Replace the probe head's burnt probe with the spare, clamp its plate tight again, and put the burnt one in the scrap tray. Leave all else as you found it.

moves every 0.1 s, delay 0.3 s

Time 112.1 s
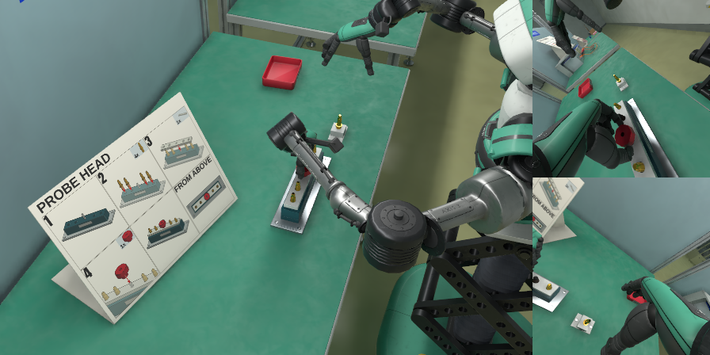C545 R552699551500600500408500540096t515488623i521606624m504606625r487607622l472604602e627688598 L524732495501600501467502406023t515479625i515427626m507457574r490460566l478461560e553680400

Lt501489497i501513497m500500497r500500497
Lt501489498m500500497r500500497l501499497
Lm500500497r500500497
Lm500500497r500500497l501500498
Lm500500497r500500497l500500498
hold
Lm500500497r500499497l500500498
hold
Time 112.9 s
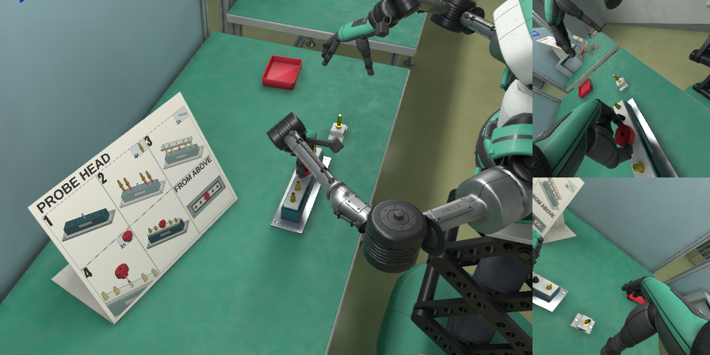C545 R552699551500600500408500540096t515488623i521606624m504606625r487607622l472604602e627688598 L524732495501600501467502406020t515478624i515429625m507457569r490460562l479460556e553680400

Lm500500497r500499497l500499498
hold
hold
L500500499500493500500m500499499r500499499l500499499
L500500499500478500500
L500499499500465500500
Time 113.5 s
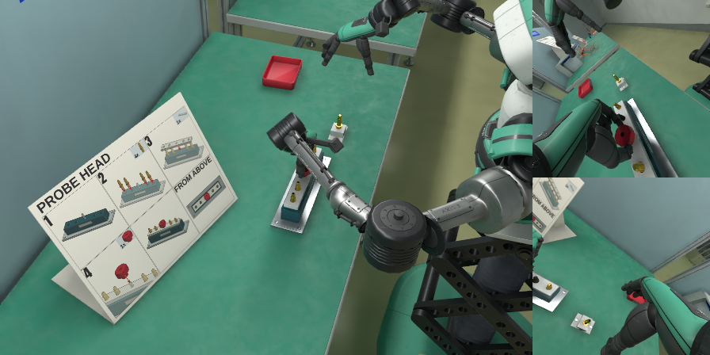C545 R552699551500600500408500540096t515488623i521606624m504606625r487607622l472604602e627688598 L524732495501600501467502406020t515478624i515429625m507457564r490459557l478459552e553680400

L500499499500462500500
L500499500501466500500
L500499500501470500500
L500499500500472500500
L500500500500472500500
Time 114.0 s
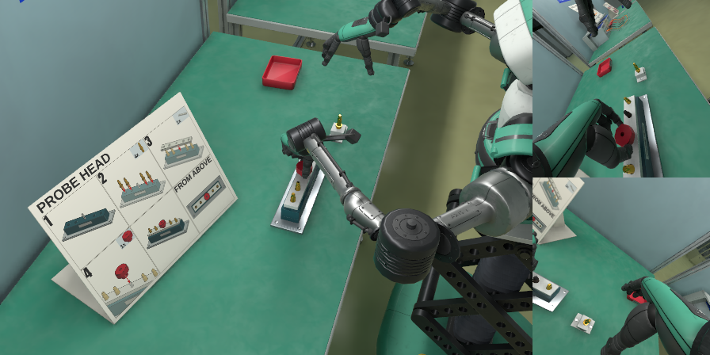C545 R552699551500600500408500540096t515488623i521606624m504606625r487607622l472604602e627688598 L524732495501600501511501401020t515477624i515429625m507456563r490458556l478458551e557679394

L500500500500469500500
L500500500500465499500
L500500500500462499500
L500499500500461500500
L500499500500462500500
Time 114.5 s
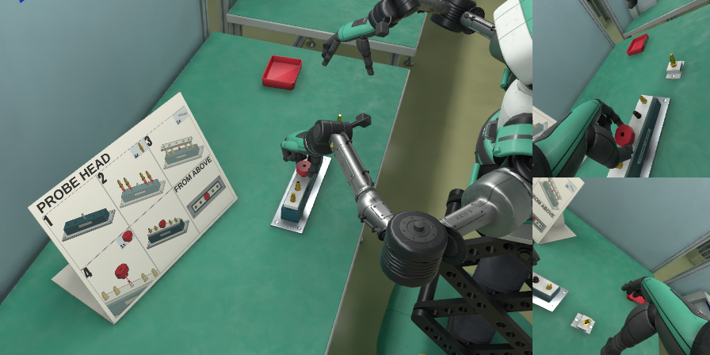C545 R552699551500600500408500540096t515488623i521606624m504606625r487607622l472604602e627688598 L524732495500600502558502419020t515478624i515429625m507456563r490458556l478458551e559677391

L500499500500464500500
L500499500500465500500
L500500500500464500500
L500500500500463499500
L500499500500462499500
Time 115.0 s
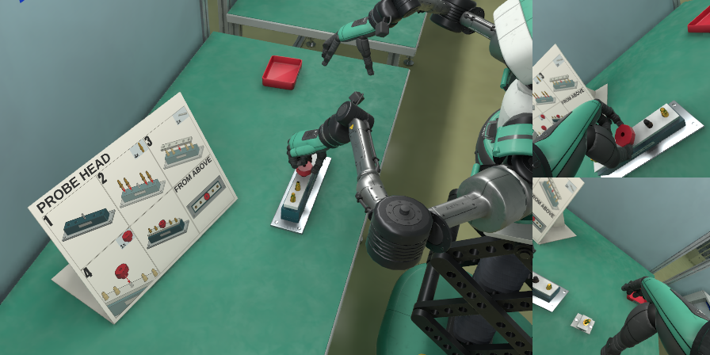C545 R552699551500600500408500540096t515488623i521606624m504606625r487607622l472604602e627688598 L524732495499600503597501475021t515478624i515429625m507456563r490458556l478458551e553676401

L500499500499462500500
L500500500499465500500
L501500500500468499500
L501500500500470499500
L501500500500470499500
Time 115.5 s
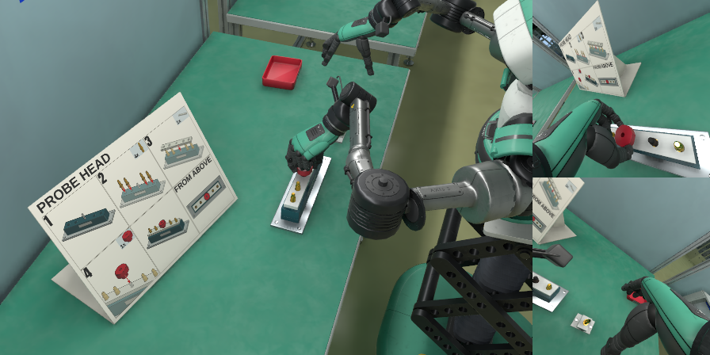C545 R552699551500600500408500540096t515488623i521606624m504606625r487607622l472604602e627688598 L524732495499600502595501533021t515478624i515430625m507456563r490458556l478458551e548676415

L501500500499470500500
L501500500500469500500
L500499500500469500500
L500499500500469499500
L500499500500477499500
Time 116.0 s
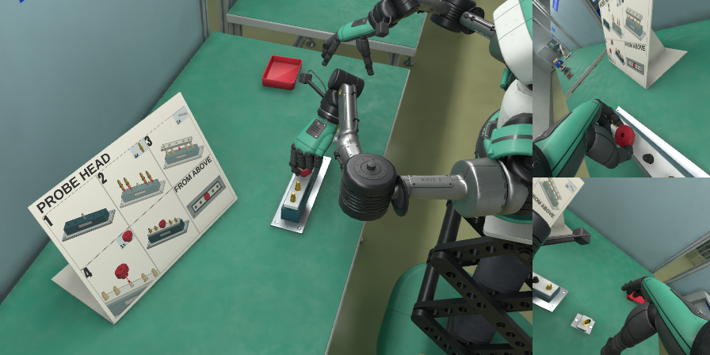C545 R552699551500600500408500540096t515488623i521606624m504606625r487607622l472604602e627688598 L524732495498600502561500579021t515478624i515429625m507456563r490458556l478458551e545679430

L500499500500489500500
L500499500500497500500
hold
hold
hold
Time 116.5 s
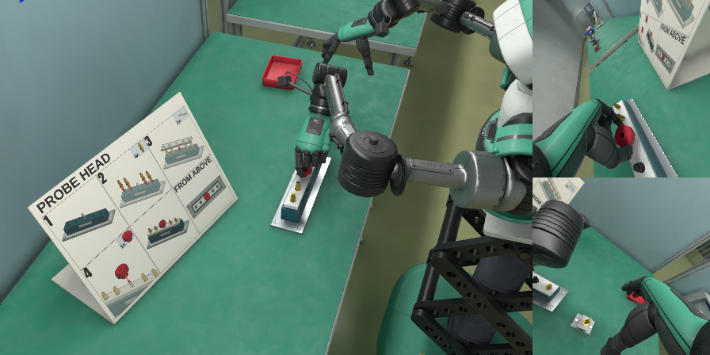C545 R552699551500600500408500540096t515488623i521606624m504606625r487607622l472604602e627688598 L524731495498600501533500594021t514478624i515429625m507456563r490458556l478458551e546673436

hold
Le501494500
L500498500
hold
L500500500
hold
Lt503488498m500499500r499499499
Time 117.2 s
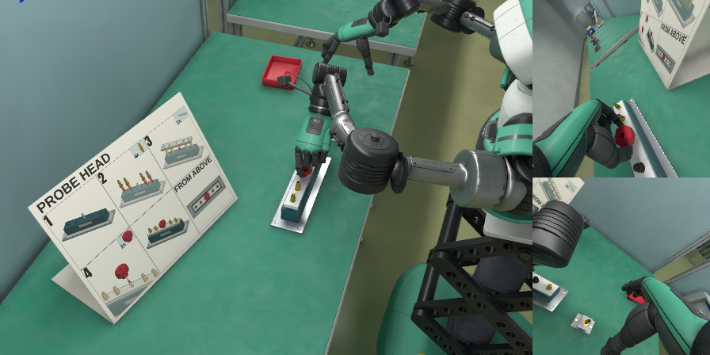C545 R552699551500600500408500540096t515488623i521606624m504606625r487607622l472604602e627688598 L524731495498600501533500594021t514478624i515429625m507456563r490458556l478458551e546671437

hold
hold
hold
L500499500
hold
hold
hold
Lt501489498
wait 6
Lt501492499i501508499
Lt500498500i500502500
Lt500501500i500499500
Lt500501500i500499500
Lt500502500i500498500
Lt500502500i500498500
Lt500503500i500498500
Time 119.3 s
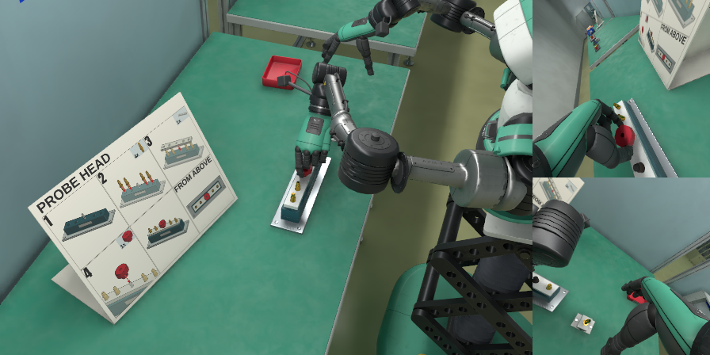C545 R552699551500600500408500540096t515488623i521606624m504606625r487607622l472604602e627688598 L524731495498600501533500594024t514480625i515428625m507455563r489457556l478458551e546671437

Li500498500m500501504r500501504l501502502
Lt501501500m500501506r500501503l500501503
Lm500500506r500502506l501502505
Lm500500506r500501504
Lm499501505l500500503
Lr500500502l500500502
Lm500500502r500500502
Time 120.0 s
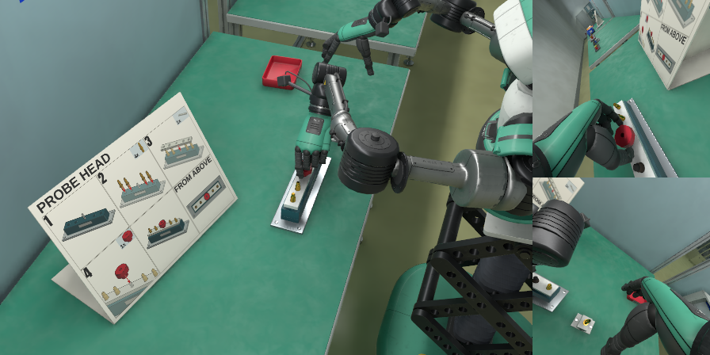C545 R552699551500600500408500540096t515488623i521606624m504606625r487607622l472604602e627688598 L524731495499600501533500594028t515483625i514425625m507456569r490459561l478460555e546671437

Lr500500502l501500501
Lr500500502l501500501
L500500500500508500500
L500500500500521500500l500500501
L500500499500530501500r500500501
L501499499500533501500
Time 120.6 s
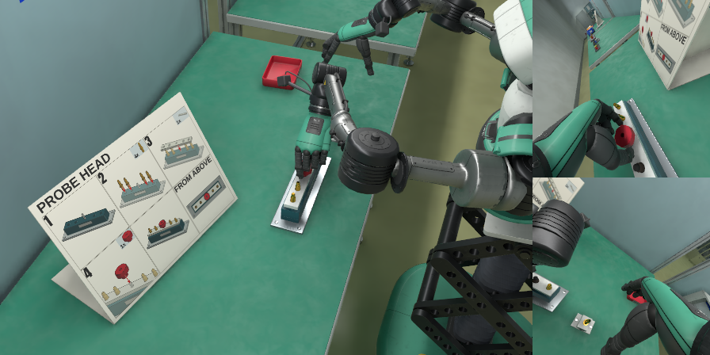C545 R552699551500600500408500540096t515488623i521606624m504606625r487607622l472604602e627688598 L524731495499600501536499593028t515483625i515424625m506456574r490460565l479461559e546671436

L501499500500533500500
L500499500500534500500
L500500500500534500500
L501500499500533501500
L501500499500533501500
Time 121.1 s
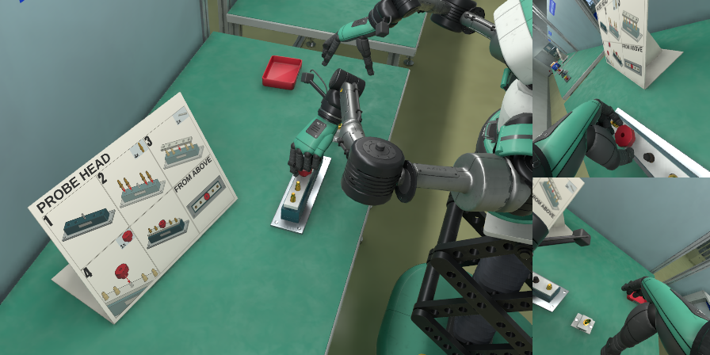C545 R552699551500600500408500540096t515488623i521606624m504606625r487607622l472604602e627688598 L524731495499600501576500565028t515483625i515424625m506456574r490460566l478460559e547669428

L500500500500533501500
L500500500500533500500
L500499500501533500500
L500499499501534500500
L500500499500534500500
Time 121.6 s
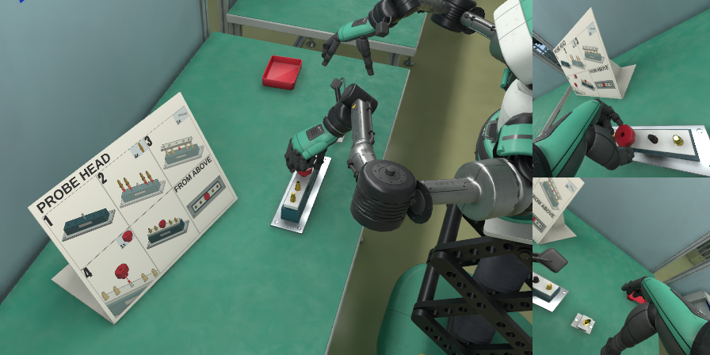C545 R552699551500600500408500540096t515488623i521606624m504606625r487607622l472604602e627688598 L524732495499600501599501513028t515483625i515424625m506456574r490460566l478460559e549670414

L500500500500533500500
L500500500501533500500
L500500500501533500500
L500500499501533500500
L499499500500532500500
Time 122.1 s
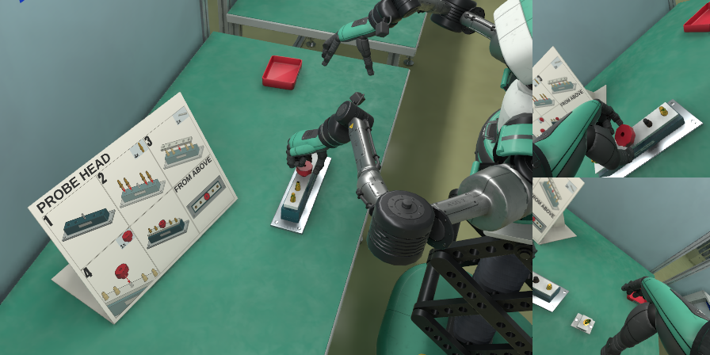C545 R552699551500600500408500540096t515488623i521606624m504606625r487607622l472604602e627688598 L524731495500600502590501456028t515483625i515424625m506456574r490460566l478460559e555673399

L499499500500531500500
L499500500500530500500
L500500499501530500500
L500500499501530500500
L500500500500531500500
